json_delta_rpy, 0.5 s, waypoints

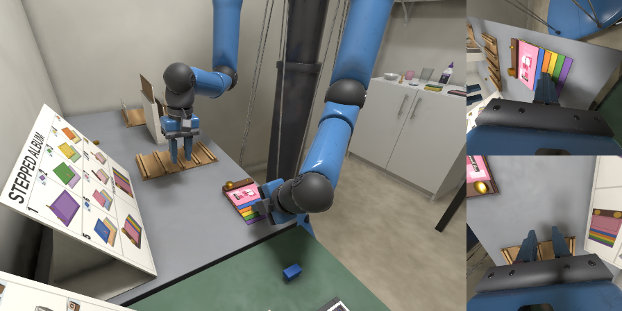R 428 -153 109, 7 -5 -100, 88 -46 8, 32. L 409 96 22, -34 -61 -72, 36 62 -70, 0. Base. Camera 858 277 458, -75 -44 -50, -52 86 2

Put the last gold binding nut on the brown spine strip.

{"right": {"position": {"x": 17.5, "y": -126.2, "z": 19.2}, "rotation": {"roll": 0.1, "pitch": 3.3, "yaw": 16.3}, "grip": 0.45}, "left": {"position": {"x": -2.0, "y": -0.2, "z": -7.2}, "rotation": {"roll": 0.6, "pitch": 0.1, "yaw": 0.1}}, "base": {"forward": 0.0, "left": -0.1, "turn_left": 0.0}}
